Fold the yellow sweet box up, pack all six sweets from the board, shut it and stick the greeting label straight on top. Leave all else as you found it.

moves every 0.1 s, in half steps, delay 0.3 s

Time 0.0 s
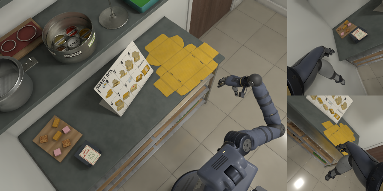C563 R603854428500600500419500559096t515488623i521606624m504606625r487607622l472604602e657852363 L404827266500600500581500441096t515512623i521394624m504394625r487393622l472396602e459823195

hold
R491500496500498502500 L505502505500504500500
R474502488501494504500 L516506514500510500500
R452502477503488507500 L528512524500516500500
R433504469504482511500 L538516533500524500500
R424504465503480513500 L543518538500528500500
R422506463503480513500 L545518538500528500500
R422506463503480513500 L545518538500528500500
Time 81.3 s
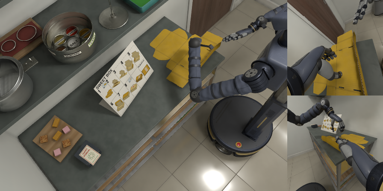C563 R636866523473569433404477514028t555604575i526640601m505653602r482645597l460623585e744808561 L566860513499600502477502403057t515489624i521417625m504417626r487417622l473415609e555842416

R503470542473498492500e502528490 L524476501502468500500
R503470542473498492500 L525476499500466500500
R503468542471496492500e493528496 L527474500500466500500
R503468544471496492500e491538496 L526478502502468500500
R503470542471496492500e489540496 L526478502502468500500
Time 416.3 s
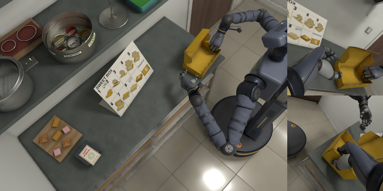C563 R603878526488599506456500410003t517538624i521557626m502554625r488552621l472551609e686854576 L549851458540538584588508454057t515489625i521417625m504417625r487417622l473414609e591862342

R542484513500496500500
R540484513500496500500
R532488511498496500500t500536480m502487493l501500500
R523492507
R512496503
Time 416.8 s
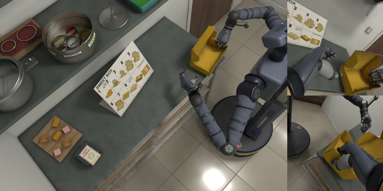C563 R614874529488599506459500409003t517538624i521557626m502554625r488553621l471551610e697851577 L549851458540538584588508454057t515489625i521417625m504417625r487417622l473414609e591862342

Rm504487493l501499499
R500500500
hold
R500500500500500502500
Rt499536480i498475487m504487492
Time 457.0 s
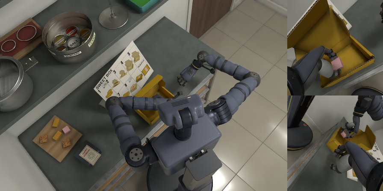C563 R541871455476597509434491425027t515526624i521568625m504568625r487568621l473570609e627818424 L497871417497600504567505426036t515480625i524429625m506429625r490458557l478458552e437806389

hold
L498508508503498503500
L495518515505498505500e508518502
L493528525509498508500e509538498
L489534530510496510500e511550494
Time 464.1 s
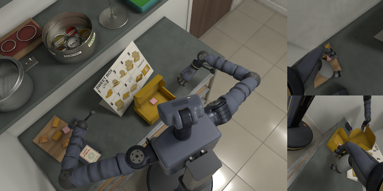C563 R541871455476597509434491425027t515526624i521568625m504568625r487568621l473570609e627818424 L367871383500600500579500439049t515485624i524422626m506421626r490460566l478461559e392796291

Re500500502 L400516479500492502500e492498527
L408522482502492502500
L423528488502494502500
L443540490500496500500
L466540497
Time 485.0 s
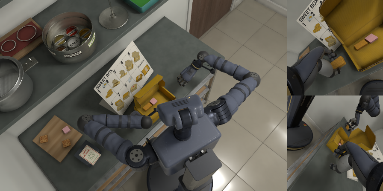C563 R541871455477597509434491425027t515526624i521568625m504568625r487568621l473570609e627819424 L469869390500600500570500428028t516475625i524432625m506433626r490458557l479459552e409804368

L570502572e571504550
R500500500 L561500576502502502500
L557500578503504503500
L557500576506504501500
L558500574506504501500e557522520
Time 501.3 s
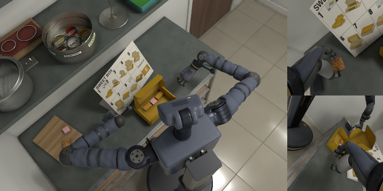C563 R541871455477597509434491425027t515526624i521568625m504568625r487568621l473570609e627818424 L431867391499600500571501430044t515485624i524426626m506426625r490458557l479459553e389797323

L610506495498498500500
L610506491500494500500e569542637
L611506489500494500500e589522640
L605504504498494500500e604492635
L599506523e609470619
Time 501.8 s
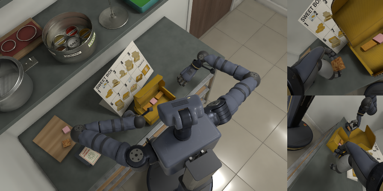C563 R541871455477597509434491425027t515526624i521568625m504568625r487568621l473570609e627818424 L464868389500600500569500427044t515485624i524426626m506426625r490458557l479459553e401805356

L590506546500498500500e599478591
L580502566
L568502574502500500500
L558502572502502500500e560500533
L556500573503502503500e557510529
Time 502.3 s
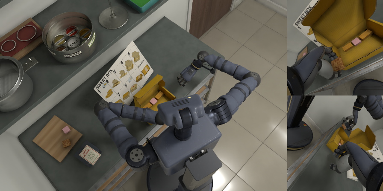C563 R541871455476597509434491425027t515526624i521568625m504568625r487568621l473570609e627818424 L486870398499600500571501429044t515485624i524426626m506426625r490458557l479459553e427802384

L557500576503502503500e551542519
L558502574503502503500e549568510
L554500575504502501500e550568505
L537508575500502498500e537562498
L517514573497502493500e520554492
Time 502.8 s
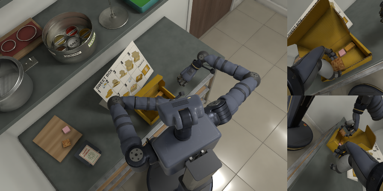C563 R541871455476597509434491425027t515526624i521568625m504568625r487568621l473570609e627818424 L502870418497600502570503429044t515485624i524426626m506426625r490458557l479459553e443810390

L502512547497500493500
L496506518
hold
hold
L492526507
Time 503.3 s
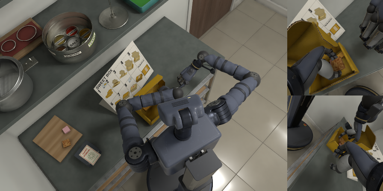C563 R541871455477597509434491425027t515526624i521568625m504568625r487568621l473570609e627818424 L508872432500600500570500428044t515485624i524426626m506426625r490458557l479459553e449820390

L487552514e497538485
L490558510e501554478
L495550503e505554477
L500544500e507550477
L500538498e509546477
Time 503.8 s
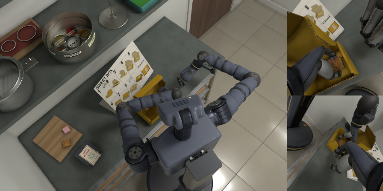C563 R541871455476597509434491425027t515526624i521568625m504568625r487568621l473570609e627818424 L506881434500600500570500428044t515485624i524426626m506426625r490458557l479459553e448827387

L500530498e506536481
R500500500 L498522500
L498516500e502516492
L496516499
R498500502
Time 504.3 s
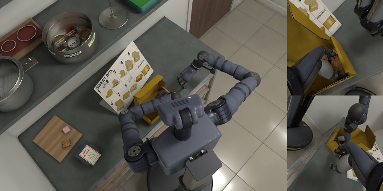C563 R541871455476597509434491425027t515526624i521568625m504568625r487568621l473570609e627818424 L506889434500600501570500428044t515486624i524427626m506427625r490458557l479459553e450837382

hold
Li500502499m499500500
hold
L496512501496500499500t500493500i500502500
L494512501t500498500i500501500m500500501
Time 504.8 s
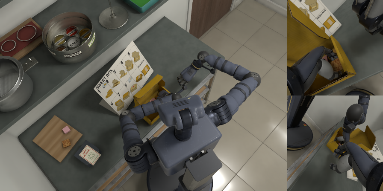C563 R541870455476597509434491425027t515526624i521568625m504568625r487568621l473570609e627818424 L507890434499600502570502428044t515486624i524427625m506428624r490458557l479459553e451838382

Lt500501500i500499500m501499500
Lt500502500i500498500m501497500
Lt500502500i500496501m500495501
Lt500502499i500496500m500494501
Lt500501500m500493502
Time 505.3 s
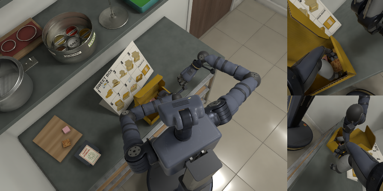C563 R541870455476597509434491425027t515526624i521568625m504568625r487568621l473570609e627818424 L506890434499600502569502428047t515489625i524426625m506429623r490458557l479459553e451838382

Lt500501500m500492502
L496510501t500499500m500491502
L496510501497500497500t500498500m500490502
Lm500489503
Lm500489503
L496510501t500499500m500492502
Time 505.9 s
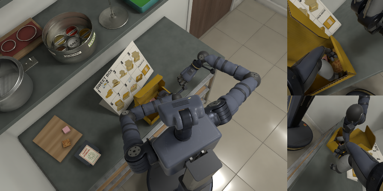C563 R541870455476597509434491425027t515526624i521568625m504568625r487568621l473570609e627818424 L507890434499600501569502428051t515491624i524423625m506428623r490458557l479459553e451838382

hold
L496508499i500499500
L496500499m500496501
L498486502m500497501
R500500502 L498466500m500499500
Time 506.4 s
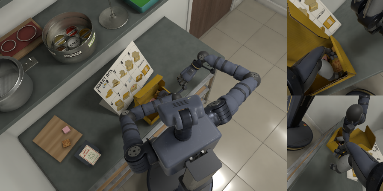C563 R541870455476597509434491425027t515526624i521568625m504568625r487568621l473570609e627818424 L507890434499600501569502428053t515489624i524422625m506420625r490458557l479459553e451838382

L501446496i500497500m500501499r500500502l500500502
L499432485t500499500m500502499l500501504
L498428473502500500500m500501500r500501506e486474509
L488440450503500503500r500500504l500500503e473462511
L479456428r499499503l500500502e457432518
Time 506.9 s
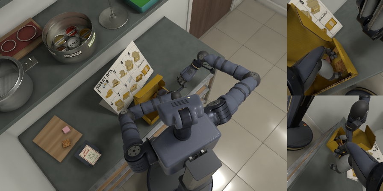C563 R541870455476597509434491425027t515526624i521568625m504568625r487568621l473570609e627818424 L506880433500600500569500428055t515489624i524420625m506418625r490458559l479459554e449835383

L459478414r500500502l500500502e443426508
L442494410498498502500e432444492
L436500409496498499500e433462480
L435500411497498497500r500501501l500501501e432466473
L432500414497498497500e431466467
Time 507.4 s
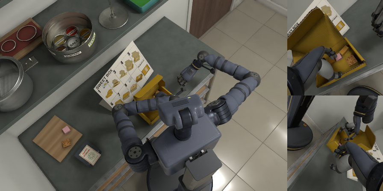C563 R541870455476597509434491425027t515526624i521568625m504568625r487568621l473570609e627818424 L500870417499600503569503428055t515488624i524419625m506419625r490459564l478460558e437821385

R500500500 L427500419496498499500r500501501
L419498430r500500501l501500500
L409496446e412470424
L399496474498504500500
L394496498498506500500
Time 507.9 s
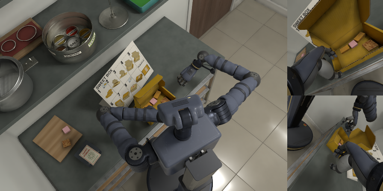C563 R541871455476597509434491425027t515526624i521568625m504568625r487568621l473570609e627818424 L481869394500600501571501429055t515488624i524419625m506419625r490460565l478461559e417814374

L392494508498506502500
L394492508500506502500e435450376
L392494508500506500500
L392494506500504500500
L392496499e477476377
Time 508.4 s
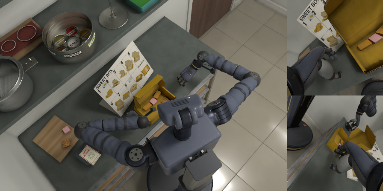C563 R541871455476597509434491425027t515526624i521568625m504568625r487568621l473570609e627818424 L451868391500600500567500426055t515488624i524419625m506419625r490460566l479461559e394801344

L393500492502500500500
L392502489
L391502491
L391502491500498500500
L393502492
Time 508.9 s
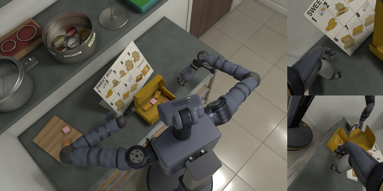C563 R541871455476597509434491425027t515526624i521568625m504568625r487568621l473570609e627818424 L425868391500600500566500425055t515488624i524419625m506419625r490460566l479461559e389796311

L391500491
L391502491
L391506493e505496475
L393512495
L393514495502502500500
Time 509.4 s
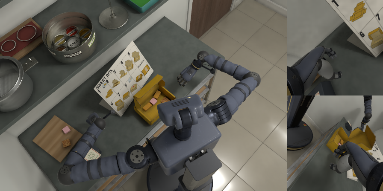C563 R541871455476597509434491425027t515526624i521568625m504568625r487568621l473570609e627818424 L395868388500600499566499425055t515488624i524419625m506419625r490460566l479461559e391796294

L391516495500504500500
L390514497500504502500
Re502500500 L396516498502504502500e493496525
L404520498502504502500
L413524498
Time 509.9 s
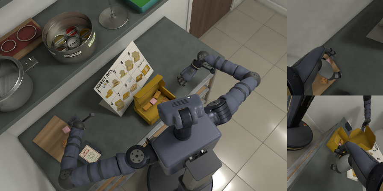C563 R541871455476597509434491425027t515526624i521568625m504568625r487568621l473570609e627818424 L366871387501600499565499424055t515488624i524419625m506419625r490460566l479461559e391796294

L429534495500502500500
L448540495
L470540496
L488536497
L498534500
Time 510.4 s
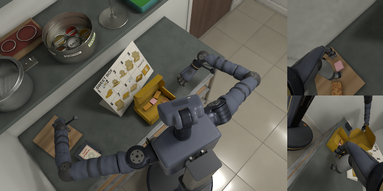C563 R541871455476597509434491425027t515526624i521568625m504568625r487568621l473570609e627818424 L343879387501600500563500422055t515488624i524419625m506419625r490460566l479461559e389797303

L502532500
L500526500
L500520498
L500510498
hold
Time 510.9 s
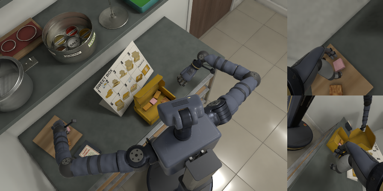C563 R541871455476597509434491425027t515526624i521568625m504568625r487568621l473570609e627818424 L341888387500600500563500422055t515488624i524419625m506419625r490460566l479461559e389800307

hold
Lt500496500i500504500m500504500
Lt500495500i500505500m500505500
Lt500495500i500505500m500505500
L500500498t500496500i500505500m500505500
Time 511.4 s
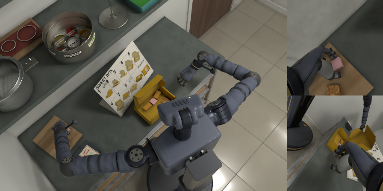C563 R541871455476597509434491425027t515526624i521568625m504568625r487568621l473570609e627818424 L341890386500600500563500422053t515488624i524420625m506420625r490460566l479461559e389801308

Lt500496500i500504500m500505500
L500500500t500496500i500504500m500505500
Lt500496500i500504500m500505500
Lt500501500i500504500m501500500
Lt500498500i499500500m500501500
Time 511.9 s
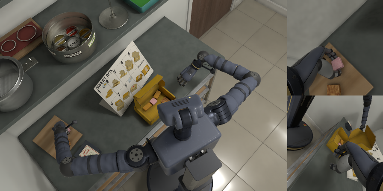C563 R541871455476597509434491425027t515526624i521568625m504568625r487568621l473570609e627818424 L340890386500600500563500422038t515481624i524428625m506428625r490460566l479461559e389801307

Lt500493499i500501500m500503499r500500499l500500499
Lt500491499r500500497l500500497
Lt500491499i500503500m500504499
Li500504499m500505499r500500497l500500497
L500500502r500500497
Lr500500497l500499498
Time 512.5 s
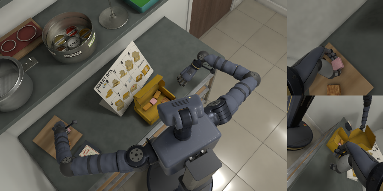C563 R541871455476597509434491425027t515526624i521568625m504568625r487568621l473570609e627818424 L340890386500600500563500422037t515480624i524428626m506429625r490460564l479461557e389801308

hold
Lt501492499r500499497l500499498
hold
hold
L500492502r499499499l500499499
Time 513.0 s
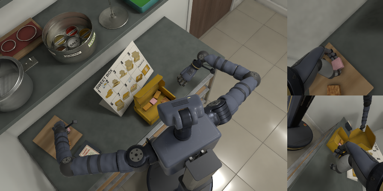C563 R541871455476597509434491425027t515526624i521568625m504568625r487568621l473570609e627818424 L340890387500600500563500422036t515480625i524429625m507429625r490459559l479460554e389801308

L500482502
L500468500
L504456501e502480482
L526446502
L552444505
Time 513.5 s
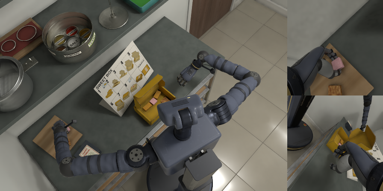C563 R541871455477597509434491425027t515526624i521568625m504568625r487568621l473570609e627818424 L340885387500600500563500422036t515480625i524429625m507429626r490458558l478458552e389800306

L572450507500498500500
L584460508500496500500
L595472504
L604480502498496500500
L610486501498496498500
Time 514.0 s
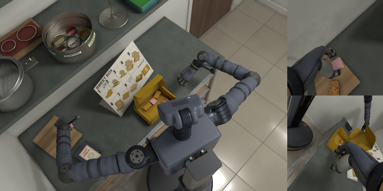C563 R541871455477597509434491425027t515526624i521568625m504568625r487568621l473570609e627817424 L355873388500600500564500423036t515480625i524429625m507429626r490458558l478458552e390795297

L610486503500496498500
L612488503
Re500500502 L611490505500498500500e496494518
Re500508498 L611494505
L609494509
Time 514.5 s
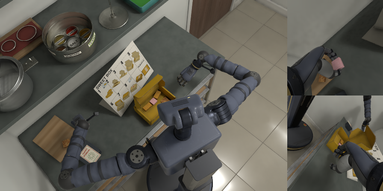C563 R541871455477597509434491425027t515526624i521568625m504568625r487568621l473570609e627817424 L384869388500600501566501425036t516480625i524429625m507429626r490458558l478458552e391796293

L611498509498502498500
L611498509
L609498509e491500582
L609500509
L610498511498502500500
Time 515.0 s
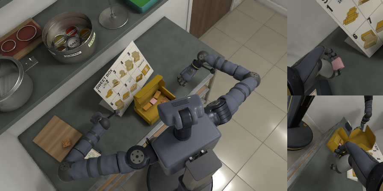C563 R541871455477597509434491425027t515526624i521568625m504568625r487568621l473570609e627818424 L416867390500600500566500425036t516480625i524429625m507429626r490458558l478458552e389795305

L611500509e511510621
L610502503500500500500
L610506495500496500500
L609506488500494500500e551536634
L609506488498494500500e569534637
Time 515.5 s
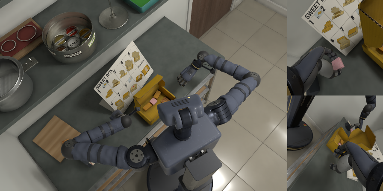C563 R541871455477597509434491425027t515526624i521568625m504568625r487568621l473570609e627818424 L443867392500600500566500425036t516480625i524429625m507429626r490458558l478458552e391798335

L611508489498494500500e588520642
L610508495500494500500e607498639
L599504523500496500500e610474618
L587504553e595478584
L573504571500500500500
